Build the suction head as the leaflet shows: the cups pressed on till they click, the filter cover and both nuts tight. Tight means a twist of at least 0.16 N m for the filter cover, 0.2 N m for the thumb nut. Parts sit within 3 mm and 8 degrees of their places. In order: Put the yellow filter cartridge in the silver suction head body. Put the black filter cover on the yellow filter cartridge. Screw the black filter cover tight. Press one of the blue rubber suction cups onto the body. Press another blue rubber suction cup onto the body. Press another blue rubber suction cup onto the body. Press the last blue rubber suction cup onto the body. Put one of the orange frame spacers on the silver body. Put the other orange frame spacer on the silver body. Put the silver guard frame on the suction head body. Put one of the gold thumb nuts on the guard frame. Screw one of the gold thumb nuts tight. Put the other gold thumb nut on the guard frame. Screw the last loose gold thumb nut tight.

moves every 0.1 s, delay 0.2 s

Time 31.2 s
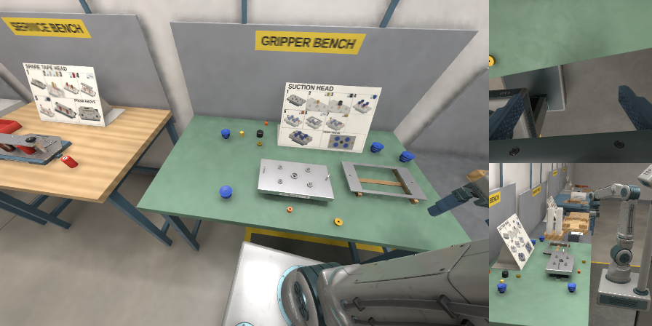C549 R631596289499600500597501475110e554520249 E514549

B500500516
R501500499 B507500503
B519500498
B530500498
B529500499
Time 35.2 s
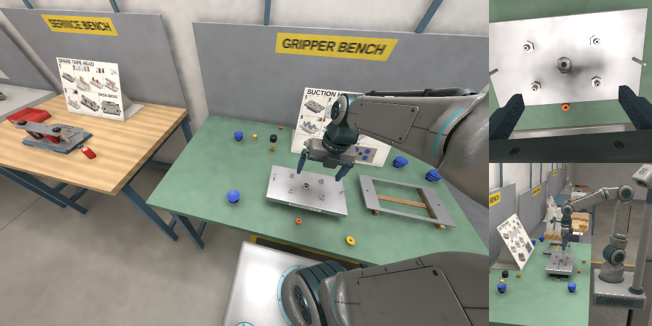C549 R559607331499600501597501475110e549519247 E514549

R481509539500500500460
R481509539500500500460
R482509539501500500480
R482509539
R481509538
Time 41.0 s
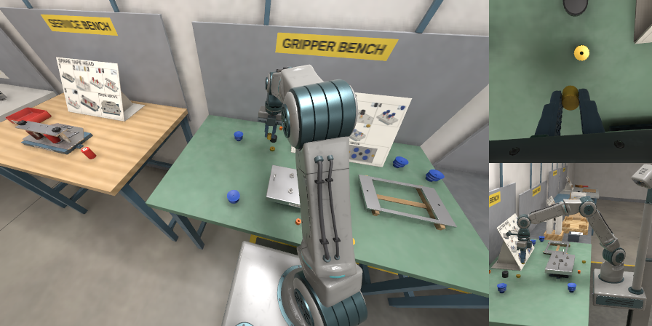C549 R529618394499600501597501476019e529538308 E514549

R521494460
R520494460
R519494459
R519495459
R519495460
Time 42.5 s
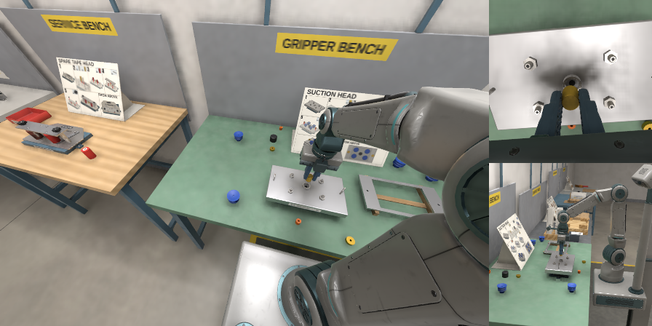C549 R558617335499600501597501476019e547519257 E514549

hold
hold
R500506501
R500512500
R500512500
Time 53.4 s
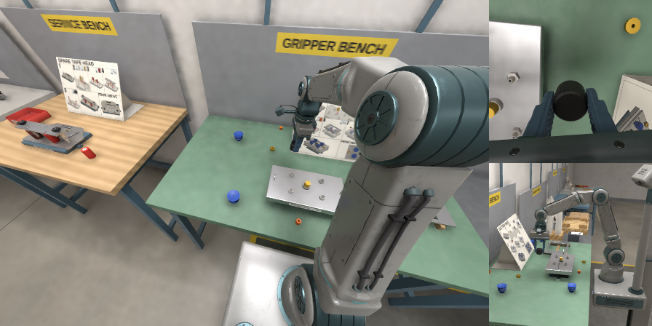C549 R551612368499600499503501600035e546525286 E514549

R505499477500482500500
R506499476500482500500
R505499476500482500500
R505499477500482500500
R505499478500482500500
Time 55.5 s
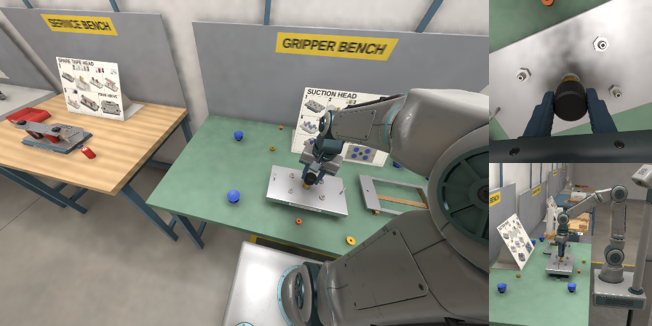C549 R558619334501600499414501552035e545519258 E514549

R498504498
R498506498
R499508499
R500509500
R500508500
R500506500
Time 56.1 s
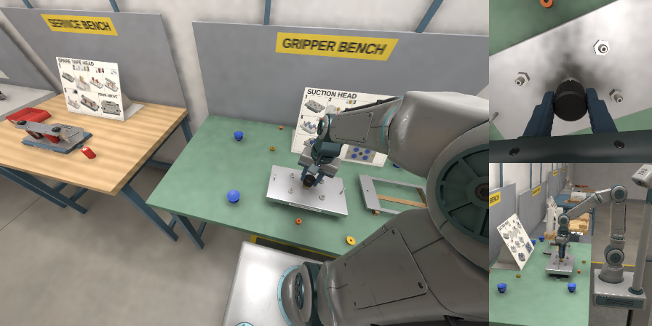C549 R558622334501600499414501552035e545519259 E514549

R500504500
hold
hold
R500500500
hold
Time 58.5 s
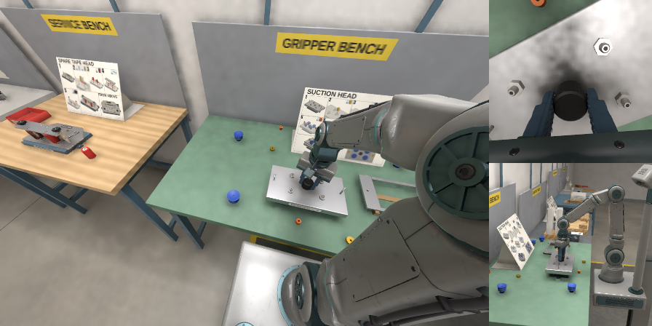C549 R558627334501600499420501561035e546519263 E514549

R500502500500519500500
R500502500500519500500
R500502500500519500500
R500502500500519500500
R500502500500520500500
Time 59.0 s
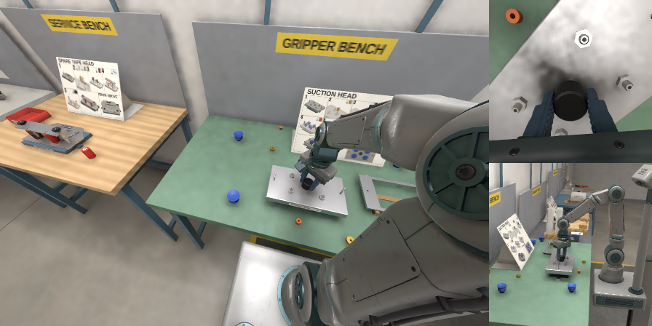C549 R558627334500600499443501582036e546519263 E514549

R500502500500520500500
R500502500500519500500
R500502500500519500500
R500502500500519500500
R500502500500519500500
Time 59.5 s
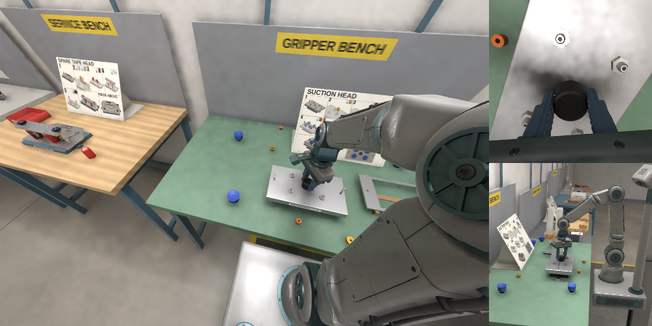C549 R558627334500600499478501597036e546519263 E514549

R500502500500519500500
R500502500500519500500
R500502500500519500500
R500502500500520500500
R500502500500520500500
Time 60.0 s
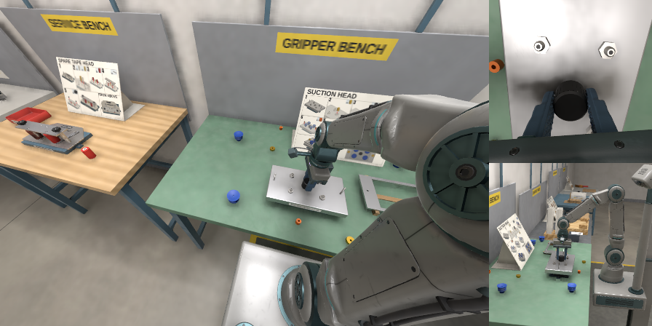C549 R558627334500600499512501599036e546519263 E514549

R500502500500519500500
R500502500500519500500
R500502500500519500500
R501502500500519500500
R501502500500519500500
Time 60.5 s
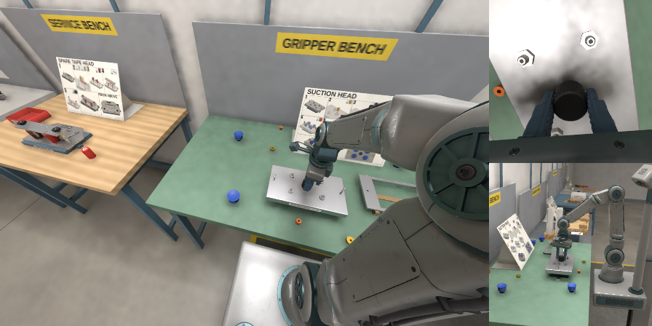C549 R558627334499600499545501589036e546519262 E514549

R501502500500520500500
R501502500500520500500
R501502500500519500500
R500502500500519500500
R500502500500519500500
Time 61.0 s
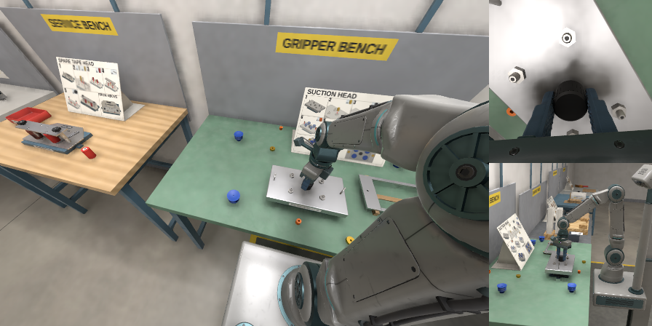C549 R558627334499600500571501571036e546519263 E514549

R500502500500519500500
R500502500500519500500
R500502500500519500500
R500502500500519500500
R500502500500520500500
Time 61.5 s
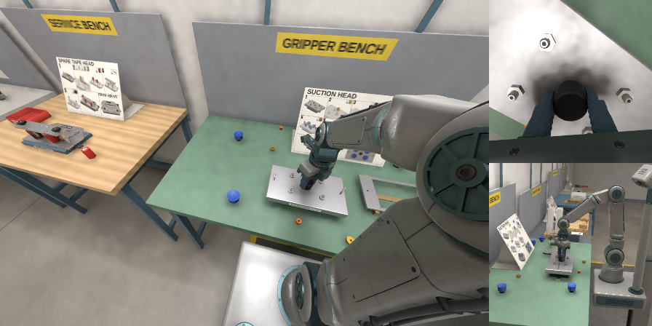C549 R558627334499600500592501540036e546519262 E514549

R500502500500520500500
R500502500500519500500
R500502500500519500500
R500502500500519500500
R500502500500519500500
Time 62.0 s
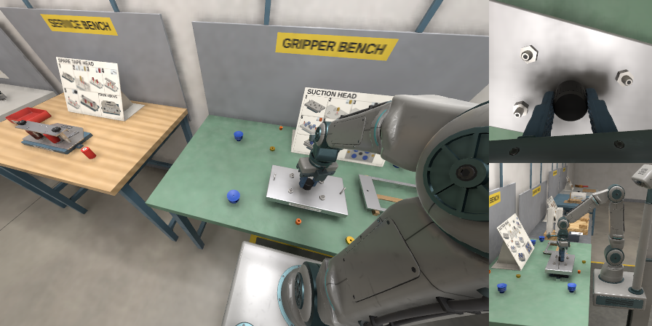C549 R558627334499600500600501506035e546519262 E514549

R500502500500519500500
R500502499500519500500
R500502499500519500500
R500502500500519500500
R500502500500520500500
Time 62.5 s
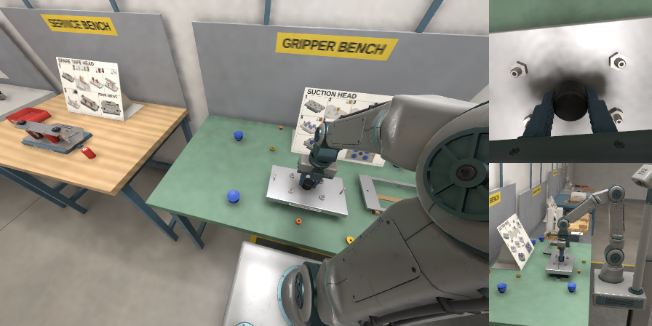C549 R558627334499600501596501472035e546519262 E514549

R500502500500518500500
R500502500500511500500
hold
hold
R500502500500508501500
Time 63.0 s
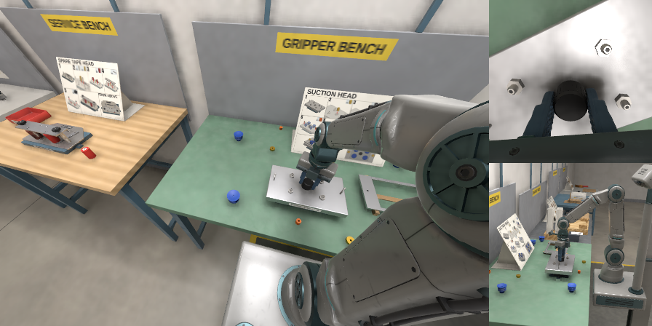C549 R558627334500600501583501444035e546519262 E514549

R500502500500516501500
R500502500500519500500
R500502500500519500500
R500502500500519500500
R500502500500519500500
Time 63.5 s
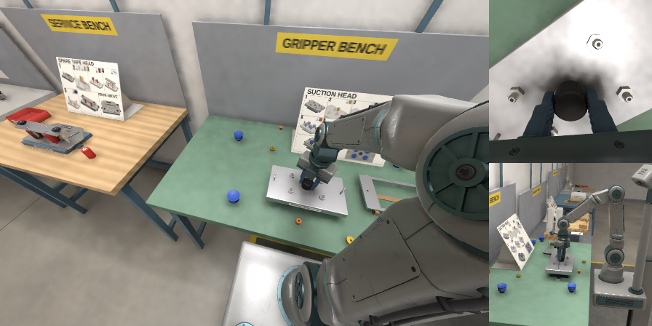C549 R558627334500600501571501430036e546519263 E514549

R500502500500519500500
R500502500500519500500
R500502500500518500500
R500503500500518500500
R500503500500519500500
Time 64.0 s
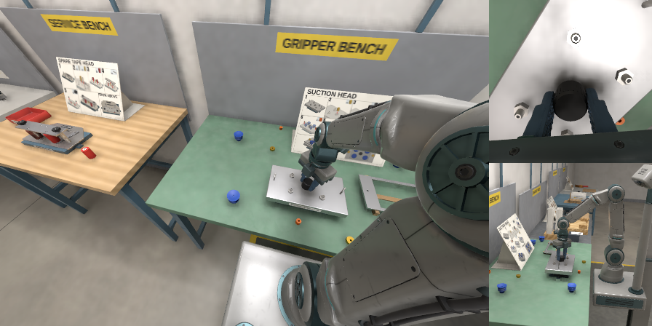C549 R558627334500600501544501410035e546519263 E514549

R500502500500519500500
R500502500500519500500
R500502500500519500500
R500502500500519500500
R500502500500519500500
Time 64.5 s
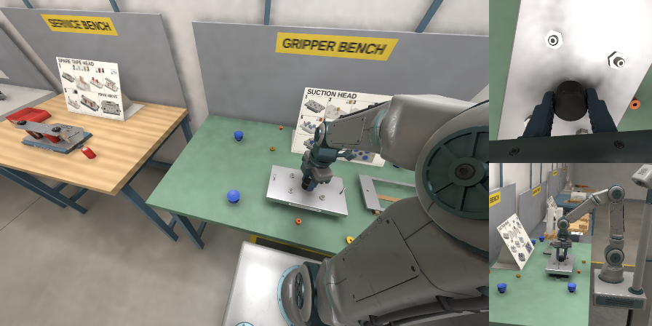C549 R558627334500600501512501401035e546519263 E514549

R500502500500519500500
R500502500500518500500
R500502500500518500500
R500502500500519500500
R500502500500519500500
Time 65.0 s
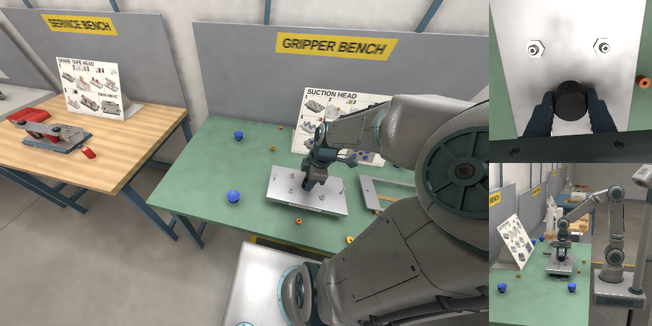C549 R558627334501600501481501402035e546519263 E514549

R500502500500519500500
R500502500500519500500
R500502500500519500500
R500502500500519500500
R500502500500519500500
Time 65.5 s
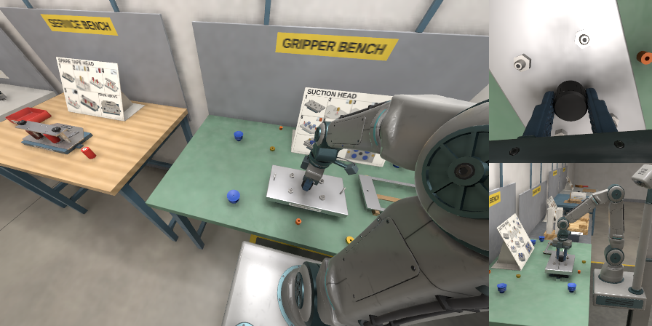C549 R558627334501600500447501415035e546519263 E514549

R500502500500519500500
R500502500500519500500
R500502500500518500500
R500502500500518500500
R500502500500519500500
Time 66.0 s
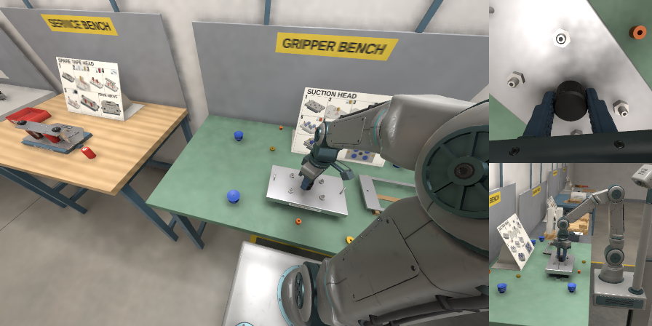C549 R558627334501600500421501438035e546519263 E514549

R500502500500519500500
R500502500500519500500
R500502500500519500500
R500502500500519500500
R500502499500518500500
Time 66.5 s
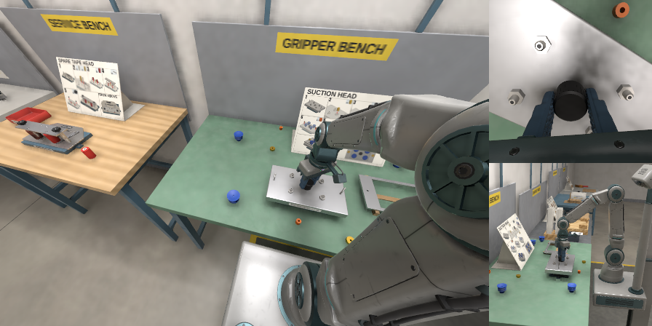C549 R558627334501600500405501468035e546519263 E514549

R500502499500511500500
R500502499500504500500
hold
hold
R499501499
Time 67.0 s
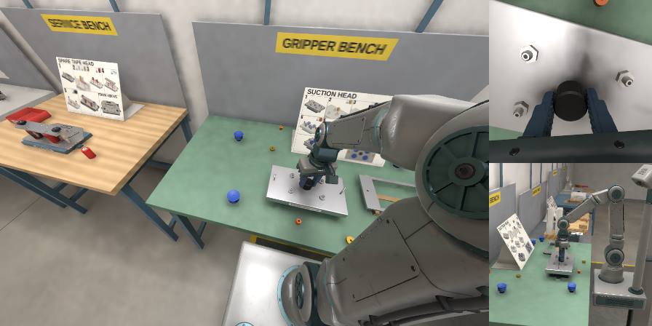C549 R558627334501600500400501491035e546519263 E514549

R499500500500500500514
R499500500500500500513
hold
hold
R500499500500497500500
R500499500500478500500
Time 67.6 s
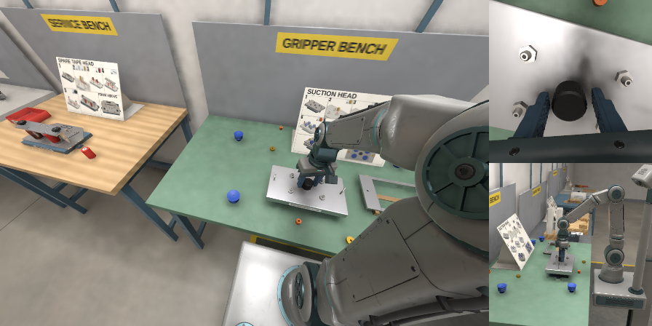C549 R558627334501600500400501491048e546519263 E514549

R500500500500458500500
R501501500500448500500
R501500500500445500500
R500500500500445500500
R500500500500446500500
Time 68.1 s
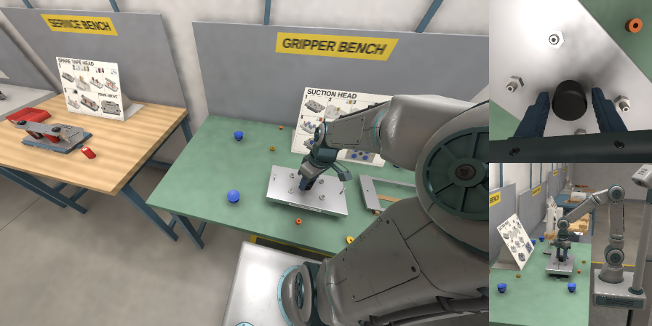C549 R558627334501600500418501443048e546519263 E514549

R500500500500446500500
R500500500500445500500
R500500500500445500500
R500500500500446500500
R501500500499446500500
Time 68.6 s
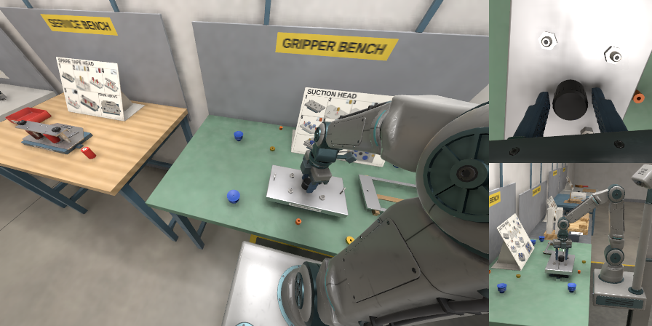C549 R558627334500600501515501401048e546519262 E514549

R501500500499445500500
R500500500500445500500
R500500500500446500500
R500500499500446500500
R500500500500445500500
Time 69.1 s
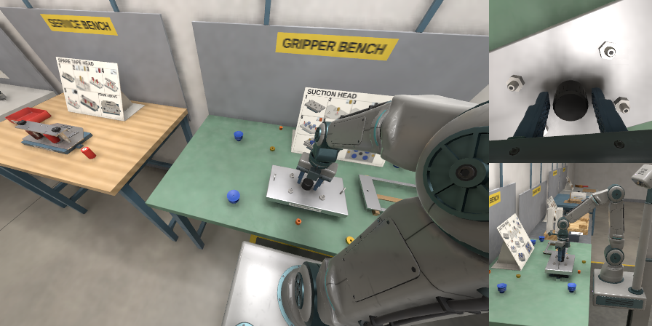C549 R558627334499600501592501460048e546519262 E514549

R500500500500445500500
R500500500500446500500
R500500500500446500500
R500500500500445500500
R500500501500445500500
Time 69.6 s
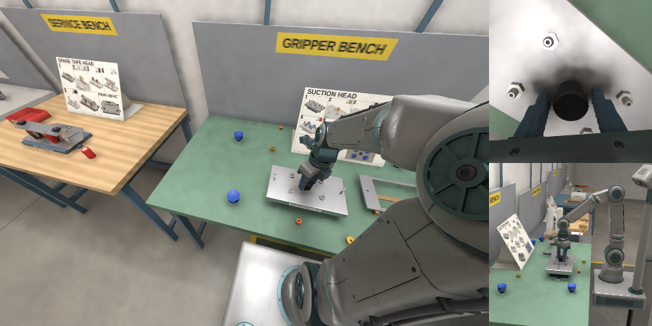C549 R558627334499600500583501556048e546519262 E514549

R500500501500446500500
R500500500500446500500
R500500500500445500500
R500500500500445500500
R500500499500446500500
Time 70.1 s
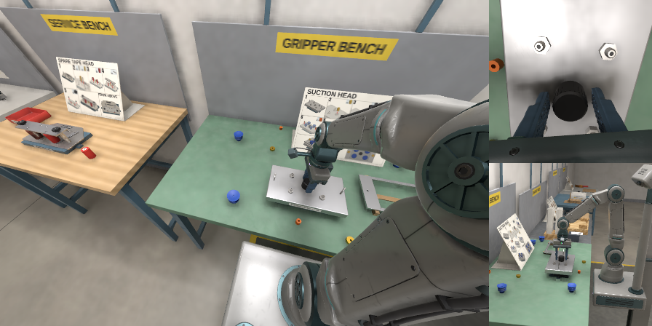C549 R558627334499600499497501600048e546519263 E514549

R500500499500446500500
R500500500501449500500
R500500501501468500500
R500500500500488500500
hold
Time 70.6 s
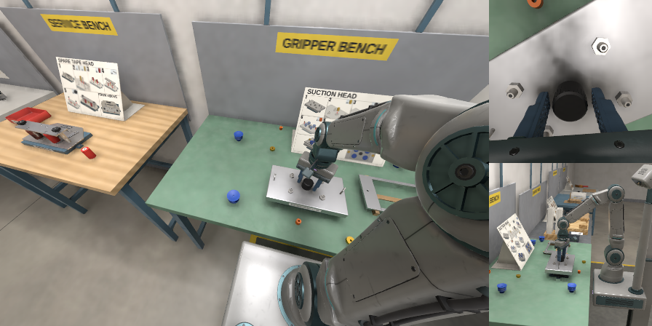C549 R558627334501600499417501555048e546519263 E514549

hold
R500500500500501500494
hold
R500500500500500500494
hold
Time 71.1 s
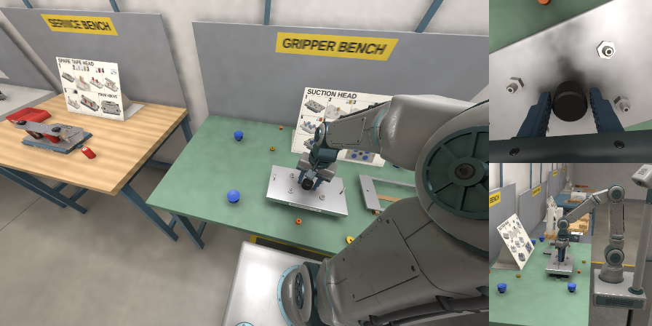C549 R558627334501600499414501552044e546519263 E514549

R500500500500500500494
hold
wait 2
R500500500500500500494
R500501500500502500500
R500501500500513500500
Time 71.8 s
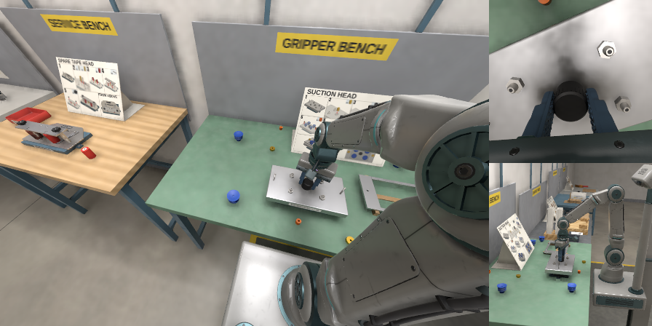C549 R558627334501600499414501552036e546519263 E514549

R500501500500525500500
R500501500500531500500
R500501500500533500500
R500501500500533500500
R500501500500532500500
